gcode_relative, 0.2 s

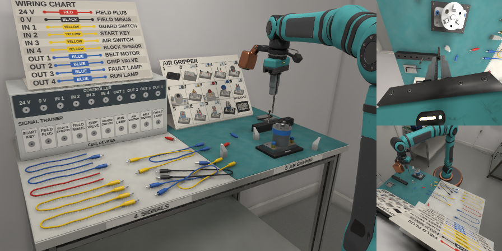R 686 -19 194, 0 0 -100, -62 78 0, 9. Base. Camera -397 497 485, 92 -17 -35, -17 -98 2

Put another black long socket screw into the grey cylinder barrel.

G91 G1 X-32.9 Y3.0 Z2.5 A-0.1 B-0.2 C-9.4 S0.0
